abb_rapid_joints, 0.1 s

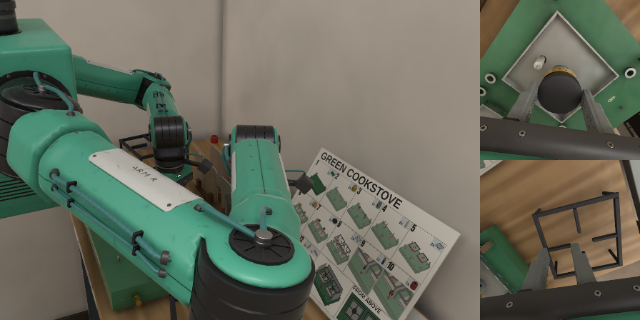R joints 74 74 -83 136 -99 88 -98, 391 -314 212, 0 0 -100, -35 -94 0, 30. L joints 68 17 -93 123 67 -94 45, 353 -15 137, 0 0 -100, -87 -49 -1, 57. Torso joints 735. Base. Camera 32 -901 717, 45 79 -42, 87 -48 3
T_ROB_R: MoveAbsJ [73.8,73.7,-82.5,135.7,-99.0,87.8,-97.9], vmax, fine, tool0;
T_ROB_R: g_MoveTo 30.5;
T_ROB_L: MoveAbsJ [68.1,16.9,-92.5,122.8,67.2,-94.1,45.1], vmax, fine, tool0;
T_ROB_L: g_MoveTo 57.0;
Set_torso [734.9];
Set_base [0.0,0.0,0.0];

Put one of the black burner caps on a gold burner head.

T_ROB_L: MoveAbsJ [68.0,17.0,-92.6,122.7,67.0,-93.9,45.0], vmax, fine, tool0;
T_ROB_L: g_MoveTo 47.0;
Set_base [0.2,0.1,0.0];
